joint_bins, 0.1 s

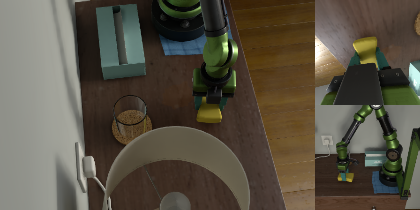R joints 22 19 28 130 -26 40 18, 307 19 41, 0 0 -100, -18 -98 0, 47. Camera 845 -190 1060, -47 7 -88, 14 99 1

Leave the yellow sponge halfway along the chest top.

128 128 128 128 128 128 128 125
